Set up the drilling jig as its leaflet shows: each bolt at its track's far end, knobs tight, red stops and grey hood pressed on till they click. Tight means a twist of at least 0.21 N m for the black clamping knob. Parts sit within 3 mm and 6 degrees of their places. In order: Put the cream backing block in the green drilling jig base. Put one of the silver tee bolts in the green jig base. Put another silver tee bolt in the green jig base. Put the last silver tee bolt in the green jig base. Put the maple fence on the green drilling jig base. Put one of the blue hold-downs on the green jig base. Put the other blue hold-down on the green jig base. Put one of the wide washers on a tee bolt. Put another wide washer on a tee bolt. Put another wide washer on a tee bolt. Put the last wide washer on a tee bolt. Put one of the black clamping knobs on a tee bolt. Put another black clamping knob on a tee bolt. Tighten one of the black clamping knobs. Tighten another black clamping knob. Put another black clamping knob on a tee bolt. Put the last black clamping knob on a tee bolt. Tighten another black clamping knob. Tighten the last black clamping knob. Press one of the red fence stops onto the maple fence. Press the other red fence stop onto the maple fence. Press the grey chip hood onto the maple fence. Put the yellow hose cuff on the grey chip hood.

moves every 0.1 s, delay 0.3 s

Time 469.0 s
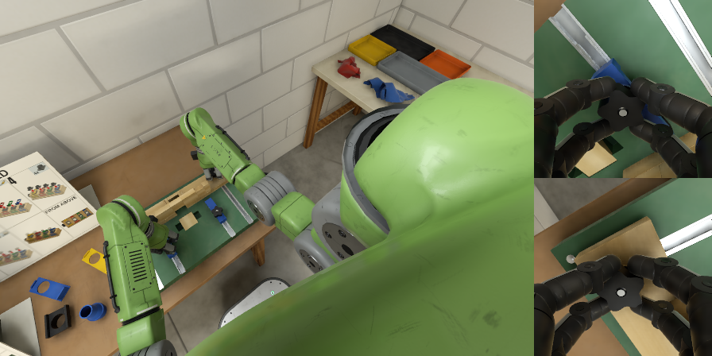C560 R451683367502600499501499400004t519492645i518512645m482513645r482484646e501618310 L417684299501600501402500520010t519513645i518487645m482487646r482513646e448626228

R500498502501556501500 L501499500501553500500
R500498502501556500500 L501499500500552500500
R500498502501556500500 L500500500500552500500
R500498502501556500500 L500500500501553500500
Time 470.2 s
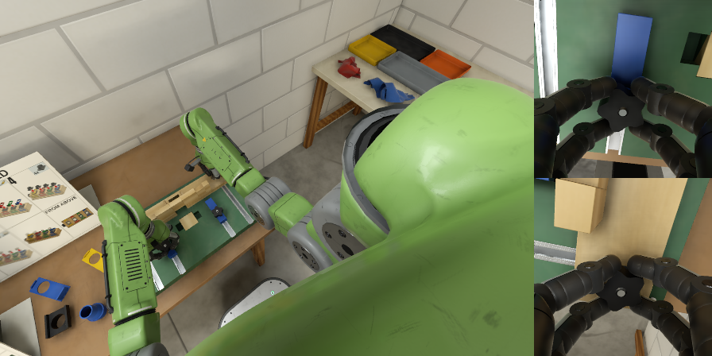C560 R448683365499600499428500569004t519492644i518511645m482512645r482484646e501625310 L419684300501600498576501566010t518513646i518487646m482487646r482513646e448618228

R501498500500516500500 L501499500501551500500
L501499500501535500500
Rt499507497i500487495m500485494r500516493 L501499500501515500500
R500498500501500500500t499506497i500488495m500486494r500515494
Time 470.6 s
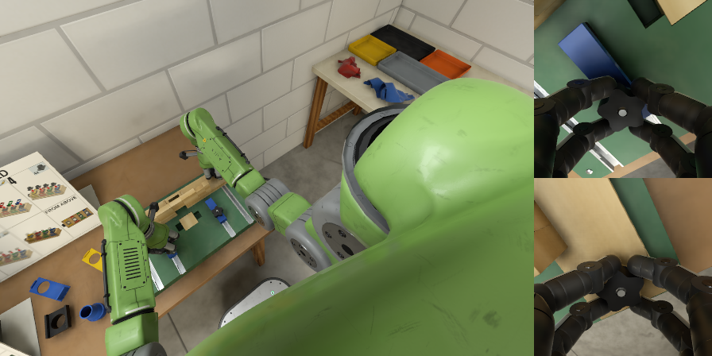C560 R447683366499600499483500599004t519492644i518511645m482512645r482484646e501626310 L420684299500600498599500485010t518513646i518487646m482487646r482513646e448615228

Rt499507497i500487495m500485494r500516494
Rt499509496i500485493m500483492r500519492
R501499500 Lt500490496i501514494m501514494r501485493
Rt499504497i500490495m500489494r500514494 Lt500496499i500506498m500506498r500493498
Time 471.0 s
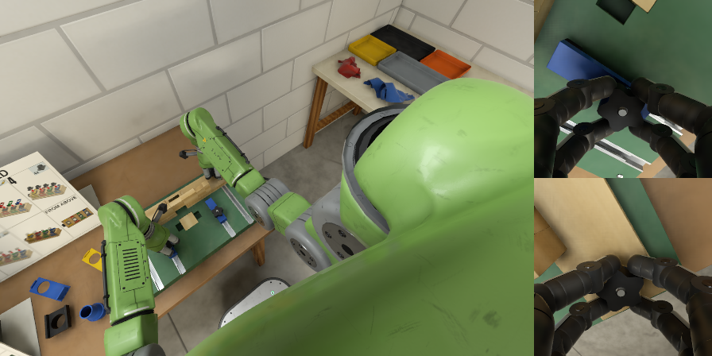C560 R447683367499600500484500599004t519491645i518511645m482512645r482483646e501626310 L420684299499600498596500472010t518513646i518487646m482487646r482513646e448614228

Rt499493500i500503499m500501499r500502498 Lt500501500i500499500m500499500r500501500
Rt499484502i500513501m500512501r500492500 Lt500501500i500499500
Rt499483502i500515502m500514501r500491500 Lt500501500i500499500m500499500r500501500
Rt499485502i500513502m500513501r500491500 L500500499t500502500i500498500m500498500r500502500
Rt499490501i500506501m500506501r500493501 Lt500504500i500495500m500495500r500505500
Rt500496501r500496501 Lt500511500i500487500m500487500r500512500
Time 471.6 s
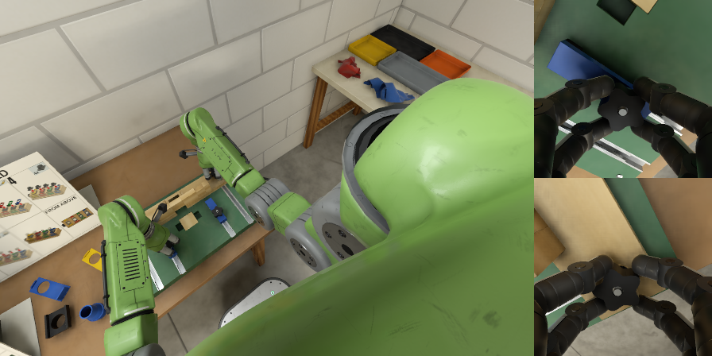C560 R447683367499600500484500599020t519482645i518518645m482518646r482479646e501626310 L420684299499600498596500472013t519515646i518485646m482486646r482515646e448614228

Rt500501500r500500501 Li500485500m500485501
Rt501503500r500502500 Li500486500m500485501r500507500
Rt500503500 Li500496500m500494500r500502500
Rt500502500 Li500501500m500501500
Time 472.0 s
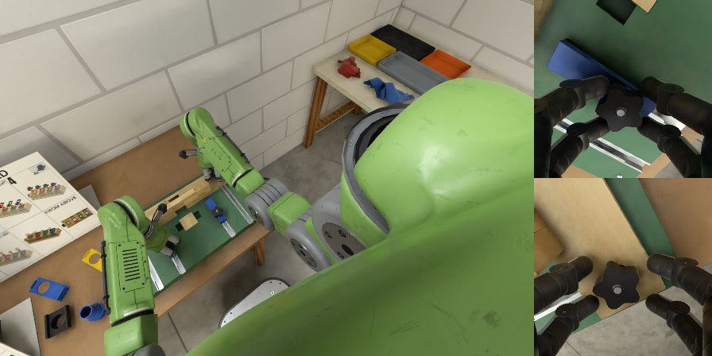C560 R447683367499600500484500599040t518470647i518526646m482527647r482471647e501626310 L420684299499600498596500472028t519523646i518479646m482479646r482522646e448614228

R501498499 Li500503500
R501493499 L501499499
R502487499 Lm500502500
R502485499
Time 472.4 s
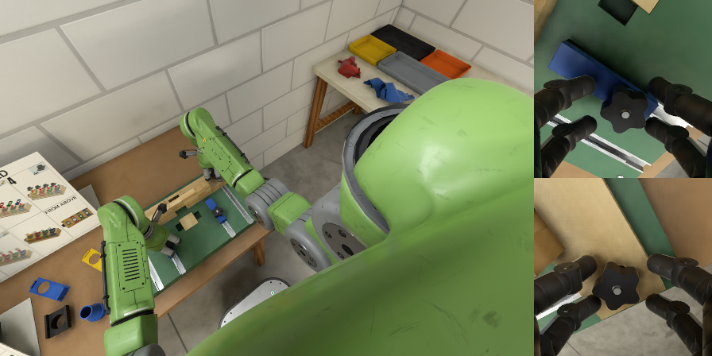C560 R447683367499600500484500599037t518473647i518526646m482527647r482473647e501626310 L420684299499600498596500473039t519527646i518472646m482471646r482527646e448614227

R502488499500498500500 L501499499500499500500
R501492498500482500500 L501500499500482500500
R500497498500461500500e499492501 L500500499500460500500
R499499499500448500500 L500500499500447500500
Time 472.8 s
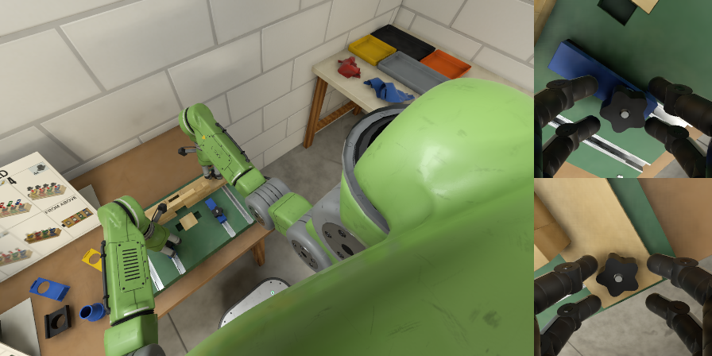C560 R448678367499600500483500599037t518473647i518526646m482527647r482473647e501626310 L420684299499600498596500473038t519527646i518473646m482473646r482527646e448614228

R500500499500445499500 L501499500500444500500
R500499499500445500500 L501499499500444500500
R501499499500444500500 L500499499500444500500
R501499499500444500500 L500499499500444500500e499503501
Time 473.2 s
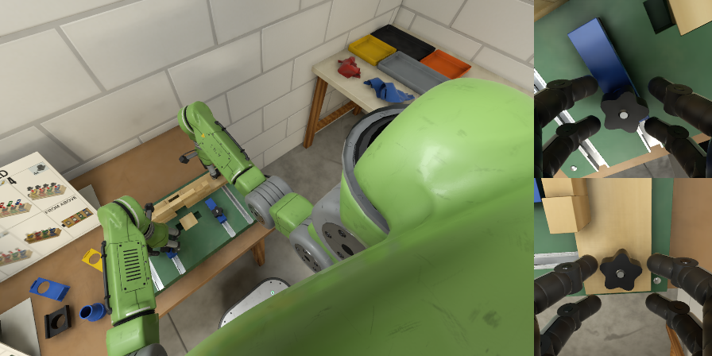C560 R448677365499600499426500567037t518473647i518526646m482527647r482473647e501623310 L419684300501600498592500540038t519527646i518473646m482474646r482527646e448617228

R500499499500445500500 L501499499500444500500
R500499499500445500500 L501500499500444500500
R501499499500445500500 L501500499500444500500
R501499499500445500500 L500500499500445500500
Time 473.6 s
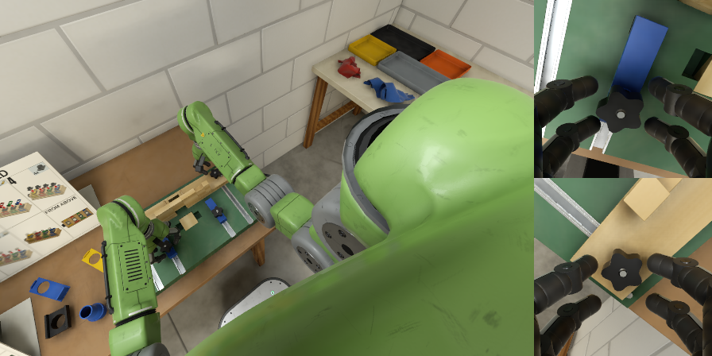C560 R449677365500600499400500502037t518473647i518526646m482527647r482473647e501621309 L419684300502600499543500590038t519527646i518473646m482474646r482527646e448619227

R501499499500445500500 L500499499500445500500
R500499499500445500500e500491500 L501499499500444500500
R500499499500445500500 L501500499499444500500
R501499499500444500500 L500500499499444500500
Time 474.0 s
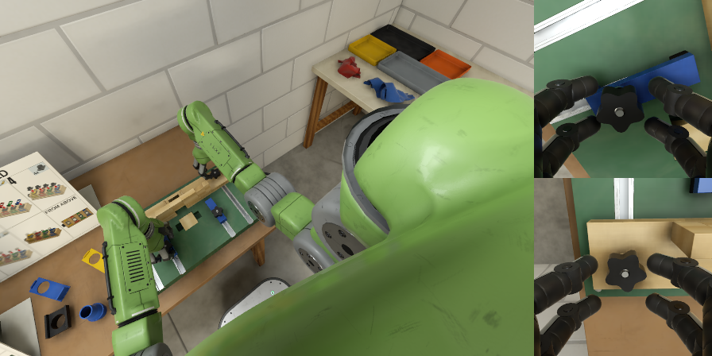C560 R451677366501600499430500429037t518473647i518526646m482527647r482473647e501619309 L418684300502600501464500593038t519527646i518473646m482474646r482527646e448622227

R501499499500444500500 L500499499500444500500
R501499499501445500500 L501499499500444500500
R501499499500445501500 L501500499500444500500
R501499498500445500500 L501500499500445500500
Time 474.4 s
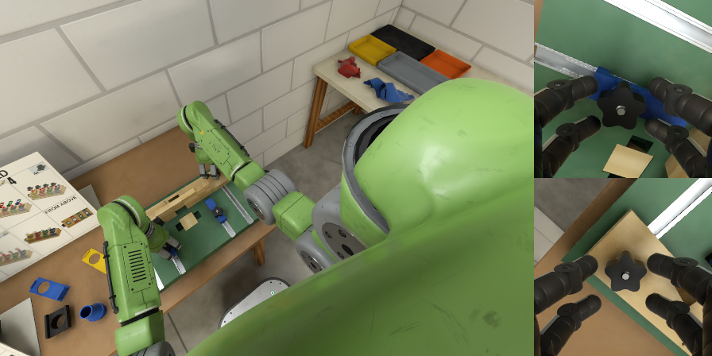C560 R451677367501600499504499400037t518473647i518526646m482527647r482473647e501616309 L417684299501600501407501537038t519527646i518473646m482474646r482527646e448625228

R500499499500445500500 L500499499500445500500
R500499499500445500500e499490501 L500499499500444500500e499503502
R500499500500445500500 L501499500500444500500
R501499499500444500500 L501500499500444500500
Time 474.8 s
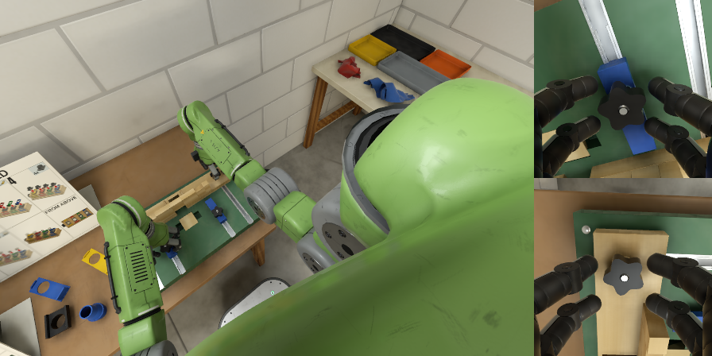C560 R450677368501600501581499441037t518473647i518526646m482527647r482473647e501613309 L418684298499600502414500449038t519527646i518473646m482474646r482527646e448629228

R501499499500444501500 L500500499500444500500
R500499499500445501500 L500499499500444500500
R500500499500445500500 L500499500500444500500
R501500499500445500500 L500499500500444500500
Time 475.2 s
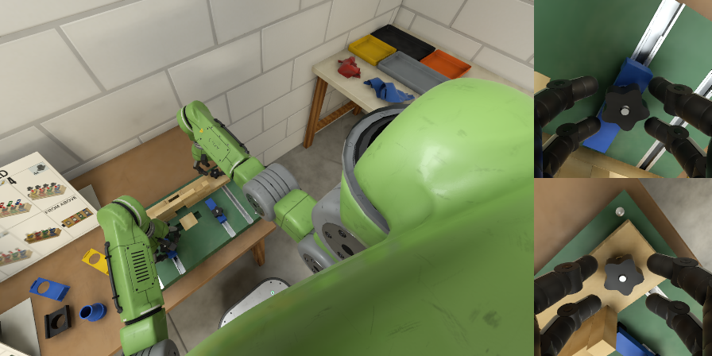C560 R449677369500600501600499509037t518473647i518526646m482527647r482473647e501610309 L419684298498600501469500405038t519527646i518473646m482474646r482527646e448630228

R501500499500446500500 L500500499500446500500
R501507499500463500500 L501500498500463500500
R500516498500484500500 L501499498500484501500
R500516498
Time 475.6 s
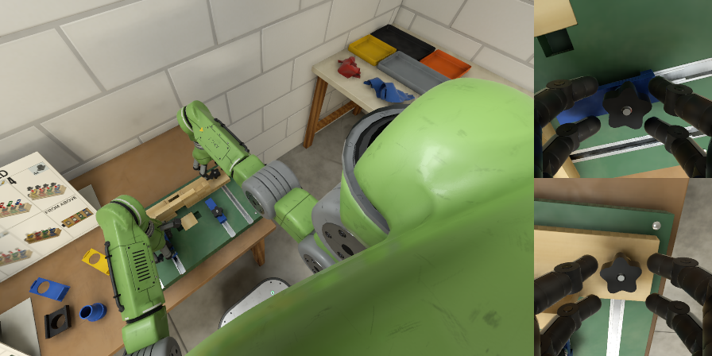C560 R448677368499600500555500583037t518473647i518526646m482527647r482473647e501607310 L419684298499600499557500418038t519527646i518473646m482474646r482527646e447634229

R501508499
hold
hold
hold
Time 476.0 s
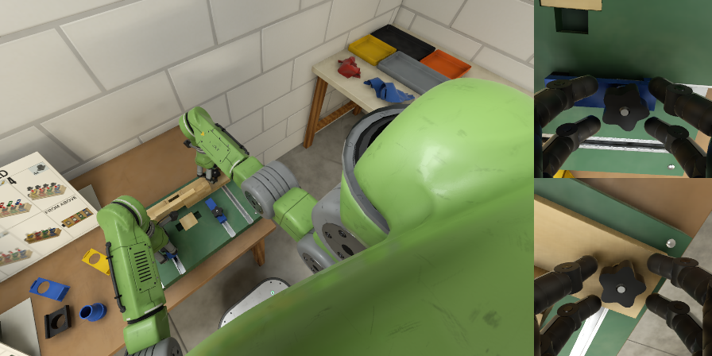C560 R447683367500600500543500590037t518473647i518526646m482527647r482473647e500608310 L420684298498600499568500427038t519527646i518473646m482474646r482527646e448634228

Rt500502500i500499500m500498500r500502500 Lt500499500i500501500m500501500r500499500
Rt500508500i500493500m500492500r500508500 Lt500493500i500506500m500507500r500494500
Rt500512500i500488500m500487500r500512500 Lt500488500i500511500m500511500r500489500
Rt500512500i500488500m500488500r500512500 Lt500488500i500511500m500511500r500489500
Rt500506500i500495500m500494500r500506500 Lt500495500i500510500m500504500r500490500
Rt500499499i500495500m500499499r500501499 Lt500496500i500504500m500501500r500501500
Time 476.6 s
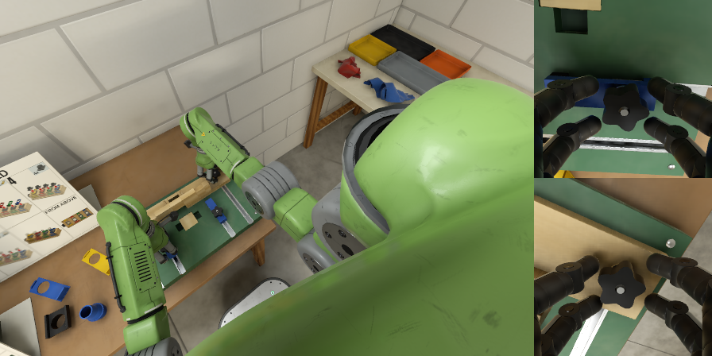C560 R448683367499600500543500590028t518479647i518523647m482522647r482477647e500609310 L420684298498600498568500426030t519522646i518476646m482477646r482523646e448634228

Rt500505498i500493498m500490496r500508497 Lt500498499i500502499m500503499r500497499
R500500500t500511495i500486494m500482492r500515493 Lt500493497i500509496m500511496r500489496
Rt500514494i500485492m500481492r500519492 Lt500490496i500514494m500515494r500484494
Rt500510496i500488495m500487495r500513495
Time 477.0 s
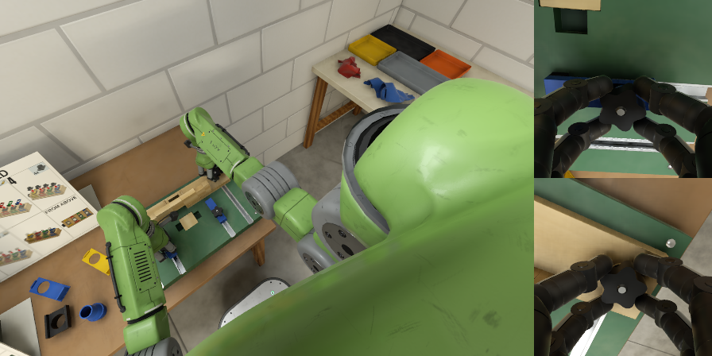C560 R448683367499600500543500590016t518484647i518516647m482517648r482483647e500609310 L420684298498600499568500426015t519515647i518484647m482483647r482517647e448634228

R501499499501502501500 L501499499501501500500
R501499499501518501500 L501499499500518500500
R500499499500539500500i500488495m500487495r500513495e499501501 L501499499500540500500
R500499500500552500500t500510496i500487494m500485494r500514494 L500499500500553500500t499491496i500513495m500512495r500489495
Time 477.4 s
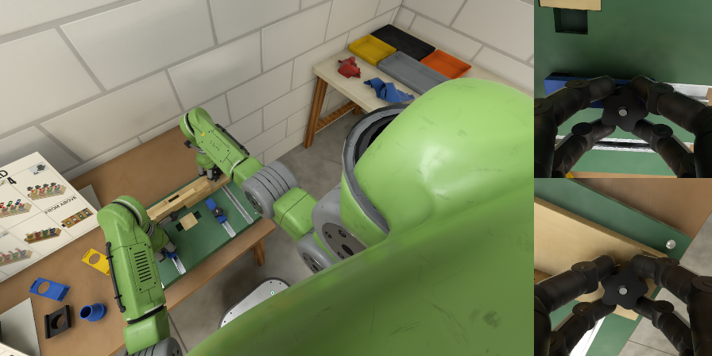C560 R448683367500600500543500590010t519487646i518513646m482513646r482486646e500609310 L420684298498600498568500426010t519512646i518486646m482487645r482513645e448634228

R500499500500555500500t500512495i500485493m500484493r500516493 L500499500500556500500t499490495i500515494m500514494r500487494e500491500
R500499500500555500500t500513494i500483492m500482492r500518492 L500499499500556500500t499488495i500516493m500516494r500485494
R500499500500556500500r500518493 L500499499500556500500i500517493m500516493r500484493
R500499500501556500500 L500499500500556500500
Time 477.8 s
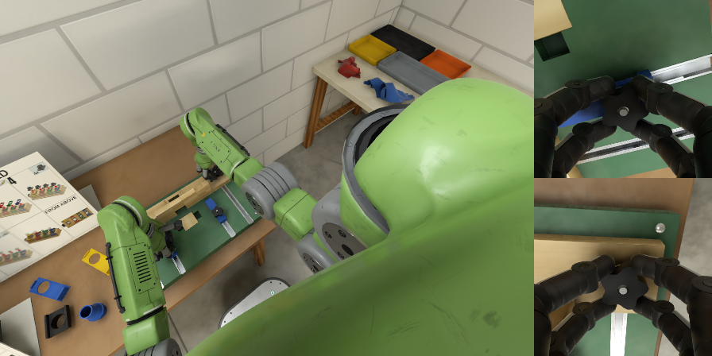C560 R448683368500600501580500561010t519487646i518513646m482513646r482486646e500610310 L419684298498600500526500403010t520512646i518486646m482488645r482512645e448633228

R501499500501555500500m500482493r500517493 L500499500500556500500
R501499500501555500500 L500499500500556500500
R500499500500555500500 L500499499500556500500
R500499500500555500500 L500499499500557500500
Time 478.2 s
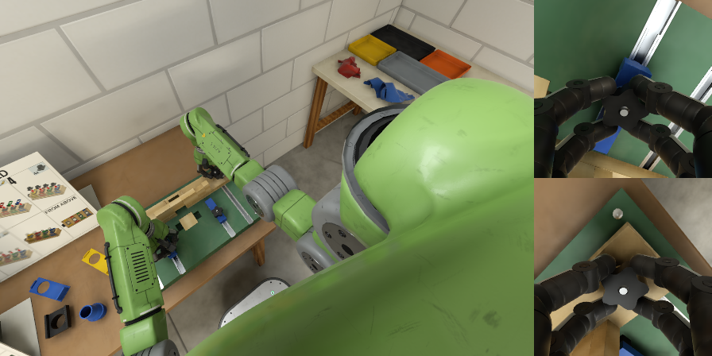C560 R449683369500600500599500484009t519487646i518513645m482513646r482487646e500613310 L418684298499600501447500415009t520512646i518487645m482488645r482511645e448630228

R500499500501555500500 L500499500501556501500
R500499500501556500500 L500499500501556500500
R500499500500555500500e499502501 L500499499500556500500e500490500
R500499500500555500500 L500499500500556500500
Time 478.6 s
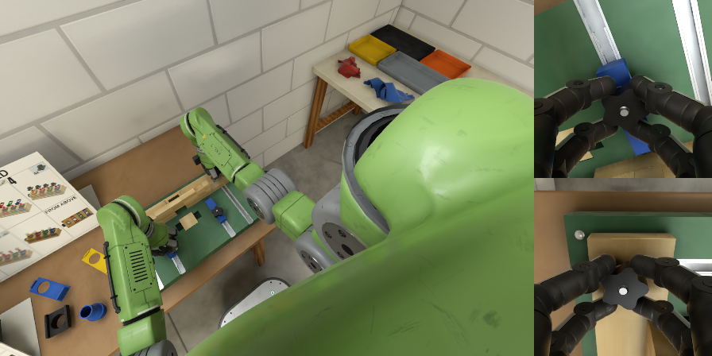C560 R451683368501600500549499413009t519487646i518513645m482513646r482487646e501617309 L417684298501600502400501491009t520512646i518487645m482488645r482511645e448627228

R500499500500555500500 L500499500501556501500
R500499500501555500500 L500498500501556500500
R501499500501555500500 L500498499500556500500
R500499500500555500500 L500498500500556500500
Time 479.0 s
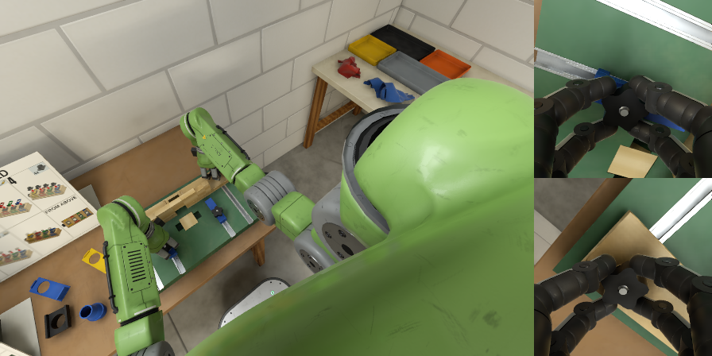C560 R451683366501600499470499405009t519488646i518513645m482513646r482487646e501618310 L417684299502600501425501567009t520512646i518487645m482489645r482511645e448624228

R501499501500556500500 L500498500501556500500
R501499501500555500500 L500498500501556500500
R500499500501555500500 L500498501501556500500
R500499501501555500500 L500498501501556500500
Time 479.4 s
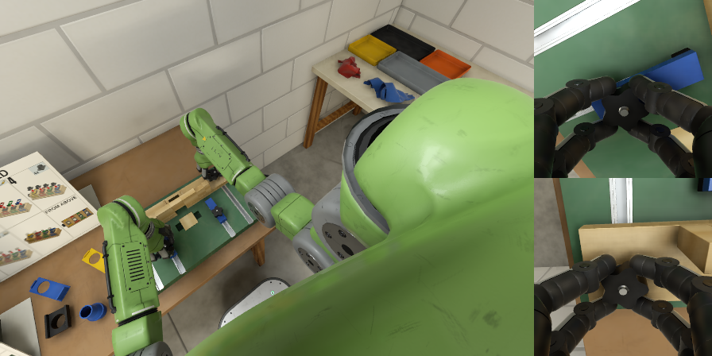C560 R450683365500600499415500447009t519488645i518512645m482513646r482487646e501620310 L418684300503600499488501599009t520511646i518487646m482489645r482511645e448621228

R500498501501555500500 L500498500501556500500e500490500
R501498501500555500500t499512495i501484493m501483492r501518492 L500498500501556500500
R501498501500556500500 L501498500500557500500
R501499501501556500500 L501498500500556500500
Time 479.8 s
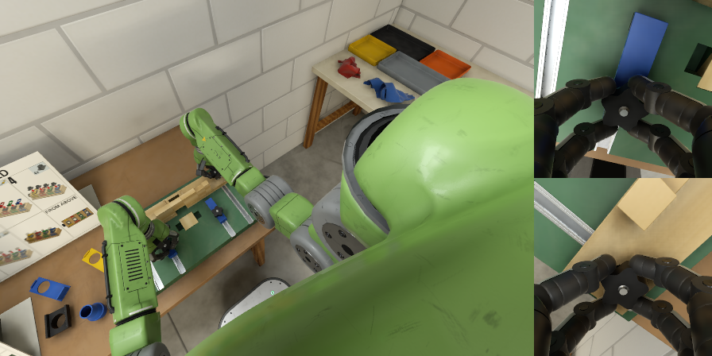C559 R449683365500600499403500524009t519488645i518512645m482513646r482487646e501623310 L419684300502600498564500577008t520511646i518487646m482489645r482511645e448619228

R501499501501554500500 L501498500501555500500
R501499501501537501500 L501498500501538500500
R501499501501516501500 L501498500500516500500
Ri501484493m501484493r501518492 Lt498491495i500515493m500513494r500487494
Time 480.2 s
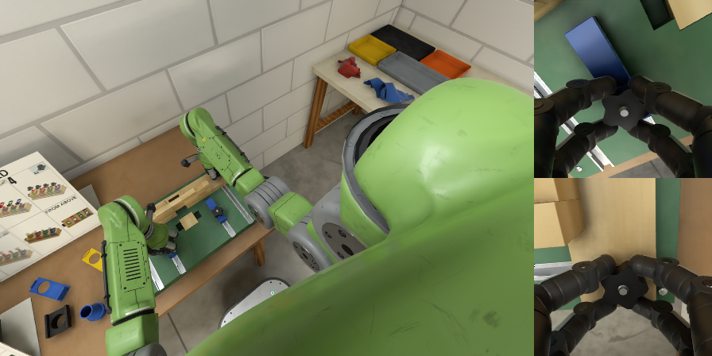C560 R448683366500600499451501587009t519487646i518512645m482512646r482487646e501625310 L420684299500600497600500505008t520511646i518487646m482489645r482511645e448615228

Lt498493496i500511495m500510496r500491496
Rt499511495i501487494m501486494r501516493 Lt499493497
Rt500505499i500494498m500494498r500507498 Lt499497498i500507497m500505498r500495498
Rt500499500i500501500m500501500r500499500 Lt499506500i500497500m500495500r500505500
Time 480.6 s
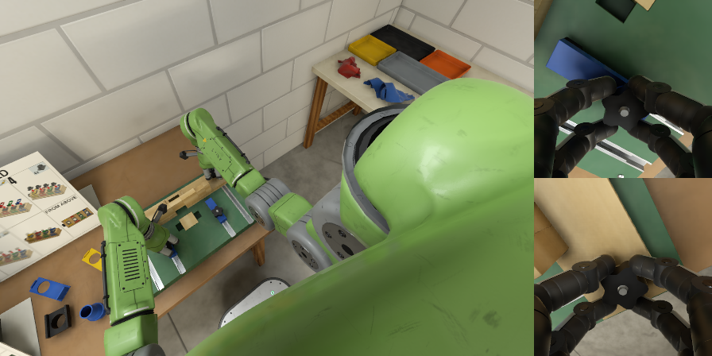C560 R447683366499600500483500598009t519487646i518512645m482512646r482487646e501626310 L420684299499600498596500472009t520512646i518487645m482489645r482512645e448614228

Ri500501500 Lt499513501i500488501m500487502r500513502
Rt500499500i500502500m500502500r500499500 Lt499514501i500487501m500485501r500514501
R501499500t500499500i500503500m500503500r500499500 Lt498512501m500489501r500514501
Rt500496500i500506500m500506500r500496500 Lt499506500r500510500
Rt499489499i500514500m500514500r500489499 Lt499501500r500503500
Rt499490500i500517501m500516501r500489500 Lt500498500r500499500
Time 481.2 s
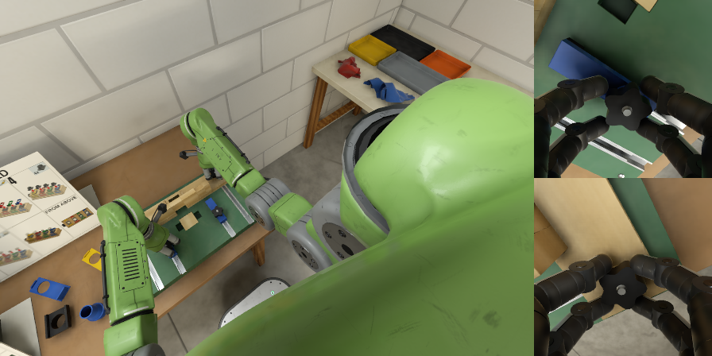C560 R447683367499600500483500598013t519485646i518513646m482513646r482484646e501626310 L420684299499600498596500472029t519523646i518478646m482478646r482521646e448614228

Rr500493500 Lr500497500
Ri500503501m500503501
R501493498i500498500m500499500
R501486498i500497500m500497500
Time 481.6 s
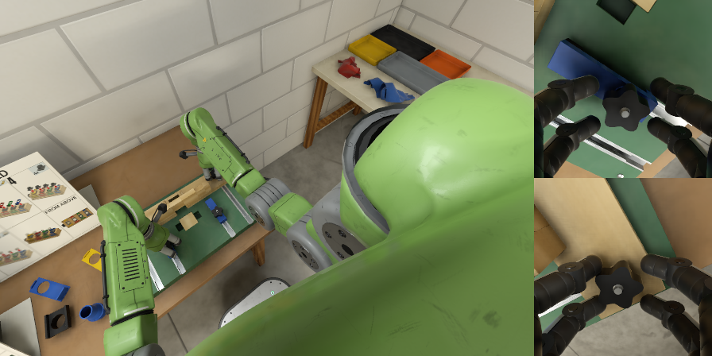C560 R447683367499600500482500598036t518474646i518527646m482527646r482474646e501626309 L420684299499600498596500472037t518527647i518473647m482473646r482528646e448614228

R501484499i500498500
R501487499500498500500 L501500499500499500500
R501493499500481500500e499492501 L501500499500482500500
R500497498500460499500 L501499499500460500500
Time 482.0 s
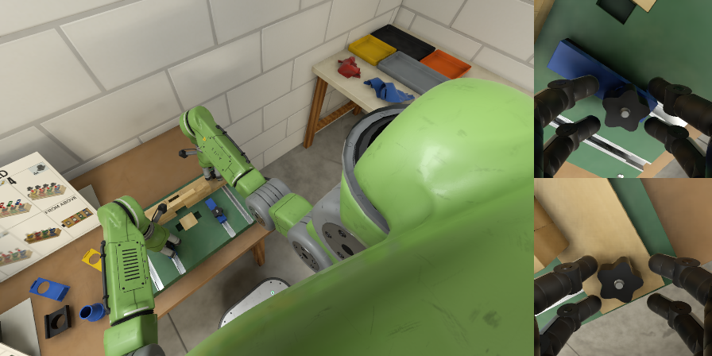C560 R447679366498600500482500598038t518473646i518527646m482527647r482473646e501625309 L420684299499600498596500472037t518526647i518473647m482473646r482526646e448614228

R500499498500448499500 L501499499500447501500
R500499499500445500500 L501499499500444501500
R501499500500444500500 L501499499500444500500
R501500500500444500500 L500499500500444500500
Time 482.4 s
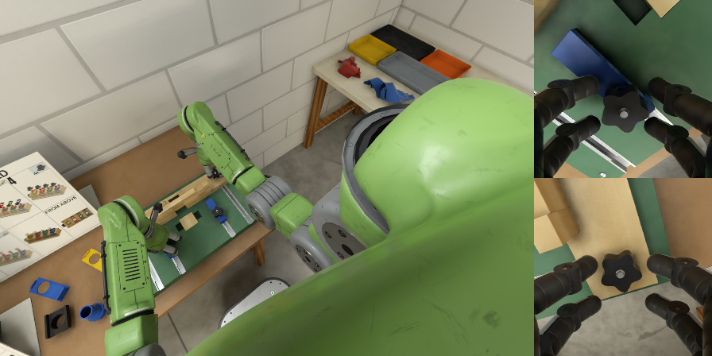C560 R448677366499600500447500585037t518473646i518526646m482526647r482473646e501622309 L420684299500600498600500509037t518526647i518473647m482473646r482526646e448616227

R501500499500444500500 L500500500500444500500e499504501
R501500499500444500500 L501500500500444500500
R500499498500444500500 L501500499500444500500
R500498499500444500500 L500499499500444501500
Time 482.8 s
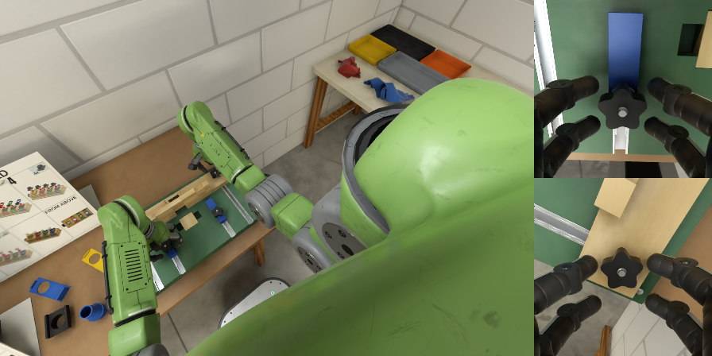C560 R449677365499600499402500519037t518473646i518526646m482526647r482473646e501620309 L419684300502600498561501579037t518526647i518473647m482473646r482526646e448619228

R500499499500444500500 L500499499500444501500
R501500500500444500500e499490501 L500499499500444500500
R501499500500444500500 L501500499500444500500
R501499499500444500500 L501500500500444500500
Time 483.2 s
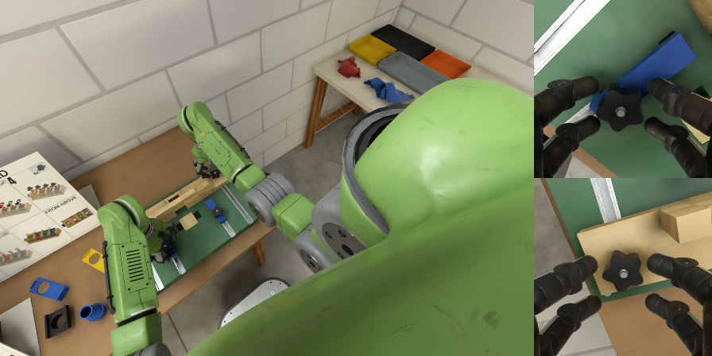C560 R450677365500600499414500450037t518473646i518526646m482526647r482473646e501619309 L418684300502600500494501600037t518526647i518473647m482473646r482526646e448621227

R501499499501444500500 L501499500500444500500
R501499499501444500500 L500499499500443500500
R500499499500444500500 L500500498500443500500
R500499499500444500500 L500500498500444500500
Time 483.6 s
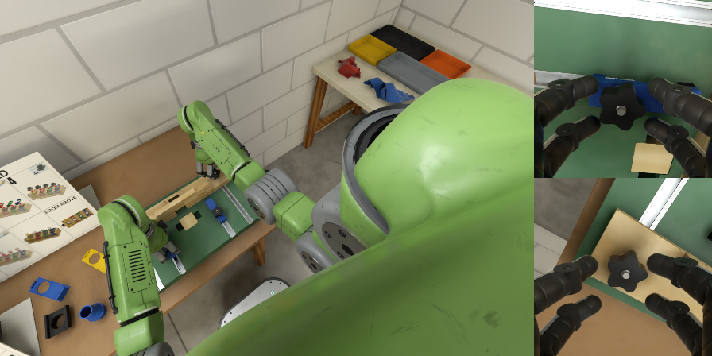C560 R451677367501600499488499401037t518473646i518526646m482526647r482473646e501615309 L418684299501600501417500555037t518526647i518473647m482473646r482526646e448625228

R500498499500444500500 L500500499500444500500e499503501
R501499499500444500500 L500500499500444500500
R501499499500444500500e499490501 L501499499500444500500
R501499499500445500500 L501499499500444500500
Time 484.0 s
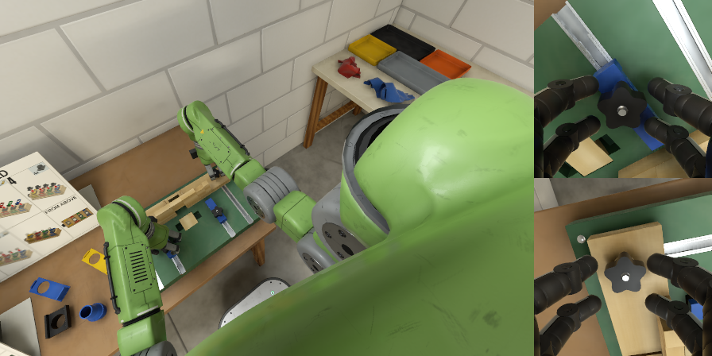C560 R451677368501600500565500424037t518473646i518526646m482526647r482473646e501612309 L417684298500600502403500476037t518526647i518473647m482473646r482526646e448628228

R500499498500445500500 L501499499500444500500
R500500499500444501500 L501500499500444500500
R501499499500444501500 L500500500500444500500
R501499500500444500500 L500500499500444500500
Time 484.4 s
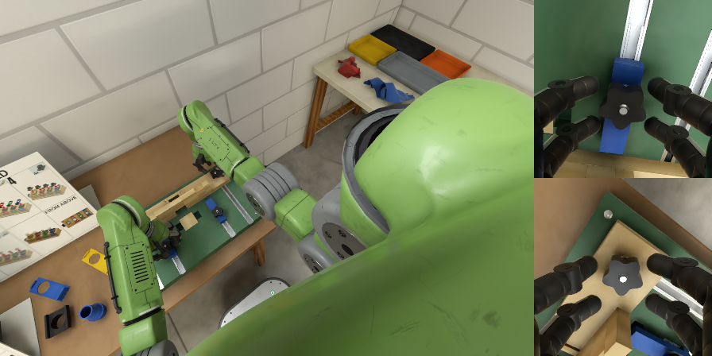C560 R450677369501600501599499485037t518473646i518526646m482526647r482473646e501609310 L418684298499600501443500418037t518526647i518473647m482473646r482526646e448630228

R501499499500444500500 L500499499500444500500
R500500499500445500500 L501499499500446500500
R501508499500463500500e499503501 L501499499500463500500e499502502
R501517499500484500500 L501499499500484500500
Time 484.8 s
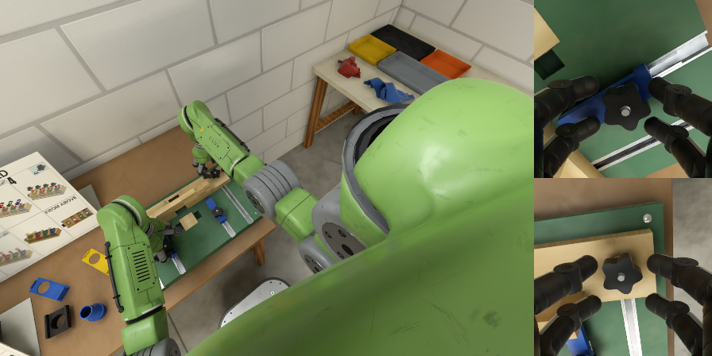C560 R448677368500600501572500570037t518473646i518526646m482526647r482473646e501606310 L419684298498600499531500405037t518526647i518473647m482473646r482526646e448633228

R501516499
R500507499
R500501499
hold
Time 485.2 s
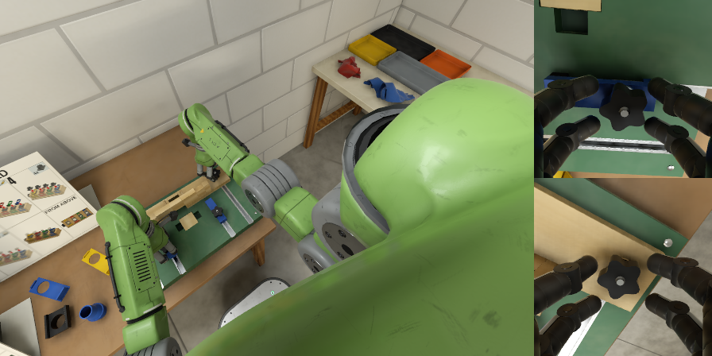C560 R448682367500600500535500594037t518473646i518526646m482526647r482473646e500607310 L420684298499600499569500428037t518526647i518473647m482473646r482526646e448634228

hold
Rt500501500i500499500m500498500r500501500 Lt500498500i500502500m500501500r500499500
Rt500507500i500493500m500492500r500506500 Lt500493500i500507500m500507500r500493500
Rt500512500i500488500m500488500r500511500 Lt500488500i500512500m500512500r500489500
Rt500512500i500488500m500488500r500511500 Lt500488500i500512500m500512500r500489500
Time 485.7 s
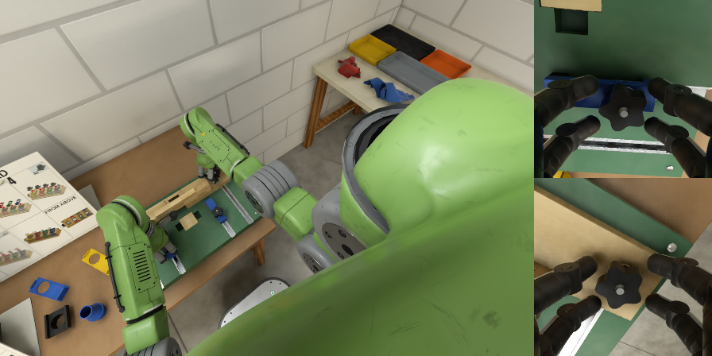C560 R448683367499600500535500594037t518473646i518526646m482526647r482473646e500608310 L420684298499600499569500427036t518526647i518474647m482473646r482526646e448634228

Rt500505500i500495500m500494500r500510500 Lt500495500i500505500m500505500r500496500
Rt500505500i500495500m500499500r500498500 Lt500501500i500505500m500499500r500499500
Rt500506498i500492497m500490496r500509497 Lt500493497i500508497m500510496r500491497
Rt500513494i500482492m500480491r500519492 Lt500485494i500518492m500521491r500481492
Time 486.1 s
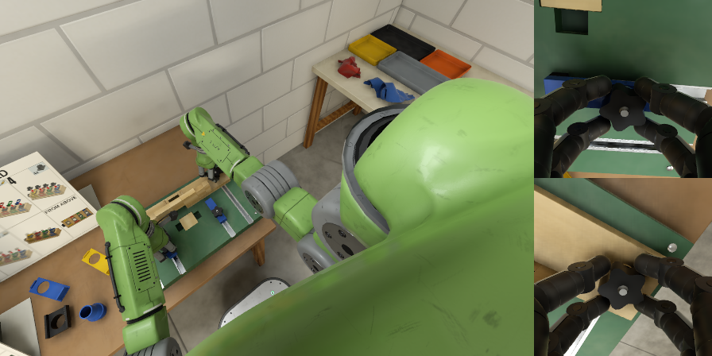C560 R448683367499600500535500594015t518484647i518515647m482516647r482482647e500608310 L420684298499600499569500427014t518515647i518484647m482482647r482517647e448634228

R501500500500502500500t500514493i500480490m500477489r500523490 L501499500500501501500t500483492i500519490m500524489r500479490
R501499500500518500500t500511494i500484492m500482491r500518492 L501499499501517501500t500487494i500517492m500518493r500483493
R501498499501538500500m500483492 L501498499501537500500t500487494r500483493
R500498499501550500500t499510496i500484493m500482492r500519492 L500498499500549500500
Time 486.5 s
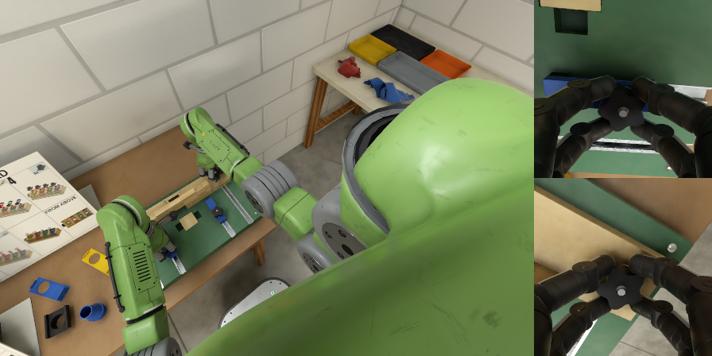C560 R448683367499600500536500593007t519488645i518511645m482512646r482484646e500608310 L420684298498600498568500427009t519513646i518488646m482486645r482514645e448634228

R500498499501553501500t499512495i500482491m500480490r500521490 L501498500500552500500t499485494i500519491m500520491r500480491
R500498500500553501500t499513493i500479489m500477488r500524488 L501498500500553500500t499484493i500522490m500522490r500478490
R500499500500553500500t499514493i500478489m500476488r500525488 L500499500500553500500t499482492i500524488m500524488r500475488
R499498500501554500500i500478488 L500499500500552500500t499482491
